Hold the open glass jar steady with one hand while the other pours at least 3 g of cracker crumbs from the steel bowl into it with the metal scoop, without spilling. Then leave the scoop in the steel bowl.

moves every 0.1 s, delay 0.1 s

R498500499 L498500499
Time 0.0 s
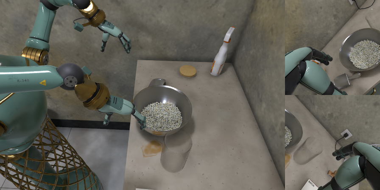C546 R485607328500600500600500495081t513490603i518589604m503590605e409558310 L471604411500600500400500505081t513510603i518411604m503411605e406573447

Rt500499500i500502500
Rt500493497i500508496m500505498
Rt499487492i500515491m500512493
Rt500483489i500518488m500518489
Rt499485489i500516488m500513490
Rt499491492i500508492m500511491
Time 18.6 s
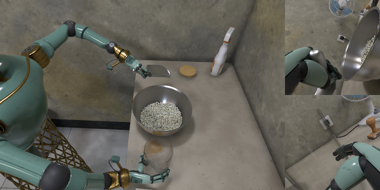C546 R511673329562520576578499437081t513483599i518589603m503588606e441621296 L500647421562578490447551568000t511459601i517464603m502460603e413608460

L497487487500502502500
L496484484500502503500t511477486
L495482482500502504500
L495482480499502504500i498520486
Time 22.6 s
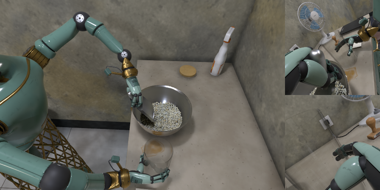C546 R511673329562520576578499437081t513483599i518589603m503588606e441621296 L489648378495596473442519579000t511458601i517465603m502461603e436587434

L499501500
L499502500
L499503499
L499504499
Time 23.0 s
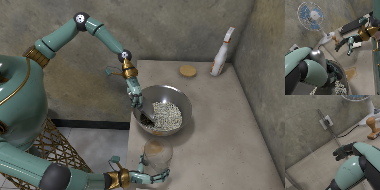C546 R511673329562520576578499437081t513483599i518589603m503588606e441621296 L489649378495596473442519579000t511458601i517465603m502461603e437587434

L499504499
L499505500
Rt497505502i500488503 L499505500
L500504500
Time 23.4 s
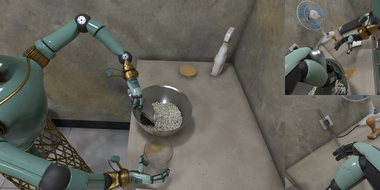C546 R511673329562520576578499437081t513483599i518589603m503588606e441621296 L490651378495596473442519579000t511458601i517465603m502461603e438589434

L500504499
L500504499
L501503500
L501504500
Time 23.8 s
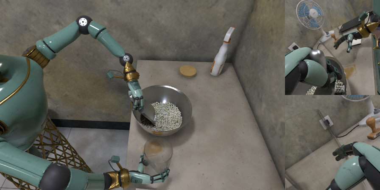C546 R511673329562520576578499437081t512482599i518589603m503588606e441621296 L490653378495596473442519579000t511458601i517465603m502461603e439591433

L501505499t514475484
L501504499500499499500
Rt499506502 L501504499i497522485
L501505500501500498500
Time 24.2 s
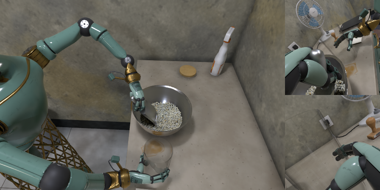C546 R511673329562520576578499437081t512482599i518589603m503588606e441621296 L492655378495596473442520579000t511458601i517465603m502461603e439592433

L501504500501500497500
L501504500500500497500i497523483
L500505500500500498500m502508496
L500504500501500497500
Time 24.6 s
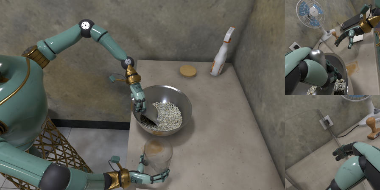C546 R511673329562520576578499437081t512482599i518589603m503588606e441621296 L493657379498596473443521579000t511458601i517464603m502461603e440594433

L501504499501500496500i497522485
L502504499501500496500i497520486m501509495
L502504500500500496500
L501504500500500495500
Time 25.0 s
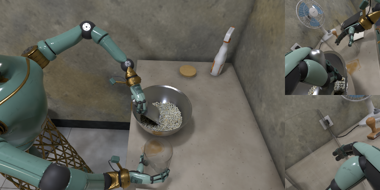C546 R511673329562520576578499437081t512482599i518589603m503588606e441621296 L494659379503597474444523580000t512457601i517467602m504460604e440596434

L501504500501500495500
L501504500501500495500t513477485
Rt500506502i499488503 L501504500501500495500i497520485
L501504500500500495500
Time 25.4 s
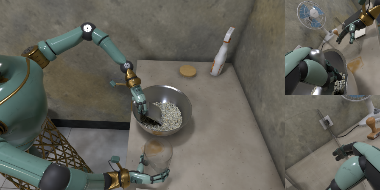C546 R511673329562520576578499437081t512482599i518589603m503588606e441621296 L496661379510596475446526580000t512456601i517467602m504460604e440598435

L502504500500500495500
L502504500501500495500i497519486
L502504499501500495500
L502504499500500495500
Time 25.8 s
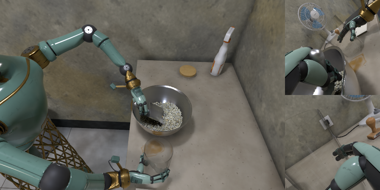C546 R511673329562520576578499437081t513482599i518589603m503588606e441621296 L498663379517595476448530580000t512456601i517467601m504460604e440601436

L502503499500500495500
L501504500501500496500
L501504500501500496500
L501503499500500495500
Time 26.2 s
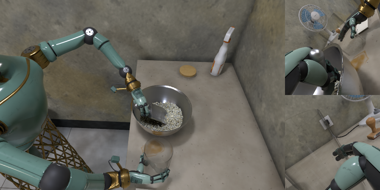C546 R511673329562520576578499437081t513482599i518589603m503588606e441621296 L499665379523594476450532580000t512456601i517467601m504460604e440605437

L502503499501500495500
L502503500501500495500
L502503500500500495500
L502502500501500494500
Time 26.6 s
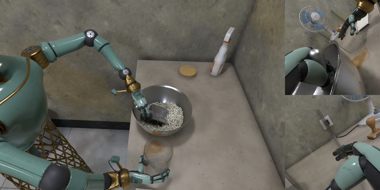C546 R511673329562520576578499437081t513482599i518589603m503588606e441621296 L501667379530593477452535581000t512456601i517467601m504460604e440608438

L503502500501500494500
L503501500501500494500
L503501501501500494500
L503501501501500493500
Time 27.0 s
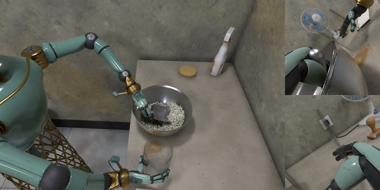C546 R511673329562520576578499437081t513482599i518589603m503588606e441621296 L503668380538590478455538581000t512456601i517467601m504460604e440612439

L503501501501500492500
L502500500500500493500
L502499500501500493500
L502498500501500493500
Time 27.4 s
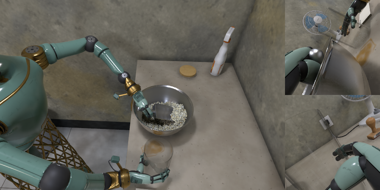C546 R511673329562520576578499437081t513482599i518589603m503588606e441621296 L505669380547586479459542581000t512456601i517467601m504460604e438617440

L501498500501500493500
L501497500501500493500
L502496499501500493500
L502496499501500493500
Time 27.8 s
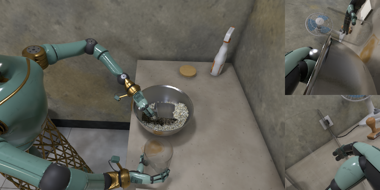C546 R511673329562520576578499437081t513482599i518589603m503588606e441621296 L507668381555581481463544582000t512456601i517467601m504460604e437620441

L502495500501500493500
L502495500500500494500
L501496499501500494500t512477485
L500496499501500494500
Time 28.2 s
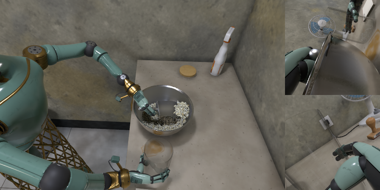C546 R511673329562520576578499437081t513482599i518589603m503588606e441621296 L509666381563576481468547582000t512456601i517467601m504460604e436624442

L499495499501500493500
L498494499501500493500
L498495499501500494500
L498495499501500494500
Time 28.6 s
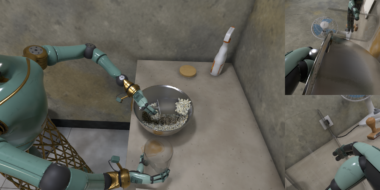C546 R511673329562520576578499437081t513482599i518589603m503588606e441621296 L510664381570570483472548583000t512456601i517467601m504460604e434627442

L498495499501501494500i497519487
L498495499500500495500
L497495499500500496500
L497496499501500496500i497519486
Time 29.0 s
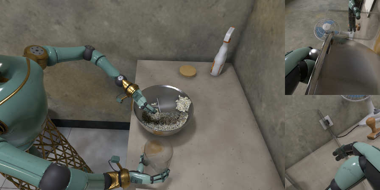C546 R511673329562520576578499437081t513482599i518589603m503588606e441621296 L510662381575564483476550583000t512456600i517467602m504460604e432630443

L498497499501500497500
L498498498
L498498498500500499500
hold
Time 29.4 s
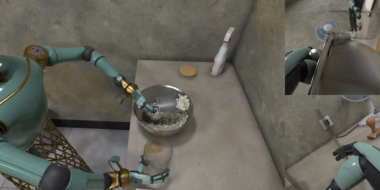C546 R511673329562520576578499437081t513482599i518589603m503588606e441621296 L510661381577562483478550584000t512456601i517467602m504460604e432631443

hold
hold
hold
hold
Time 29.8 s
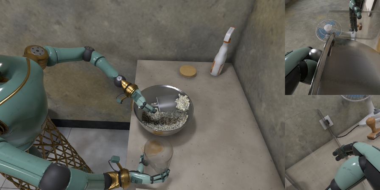C546 R511673329562520576578499437081t513482599i518589603m503588606e441621296 L510661381577561483478550584000t512456601i517467602m504460604e432631443

hold
hold
hold
hold
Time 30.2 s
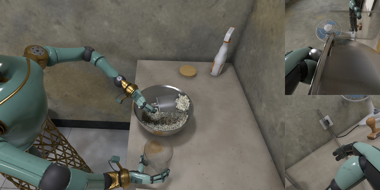C546 R511673329562520576578499437081t513482599i518589603m503588606e441621296 L510661381577561483478550584000t512456601i517467602m504460604e432631443

L498499499500500499500
L497499500
L496498500500500498500i497519487
L496496499
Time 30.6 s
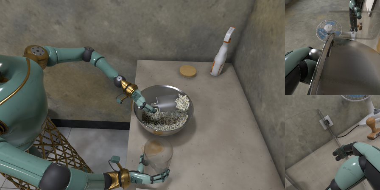C546 R511673329562520576578499437081t513482599i518589603m503588606e441621296 L510661381578561483479550584000t512456601i517467602m504460604e431632443

L496497499499501497500
L495497499499501496500
L493496499499501496500
L492495499499501495500
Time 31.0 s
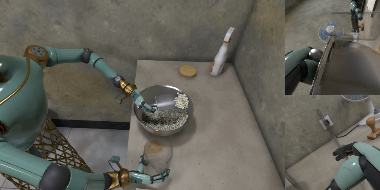C546 R511673329562520576578499437081t513482599i518589603m503588606e441621296 L509660381580557482482552583000t512456600i517467602m504460604e429635444

L492495499498501495500
L492494498498501495500
L492493498499501494500
L493493498499502494500
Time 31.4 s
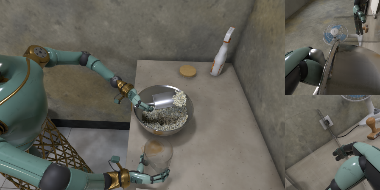C546 R511673329562520576578499437081t513482599i518589603m503588606e441621296 L506658380583551479487556582000t512456600i517467602m504460604e425639444

L493494499499502494500
L493494499498502494500
L493494499498502494500
L493494499499501494500
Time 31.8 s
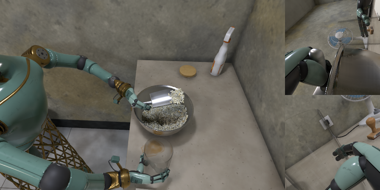C546 R511673329562520576578499437081t513482599i518589603m503588606e441621296 L504655380587543476494558581000t512456600i517467602m504460604e421645443

L494494499499501494500
L495494499499502494500
L495494499499502495500e499505495
L496494499499502495500e501502496
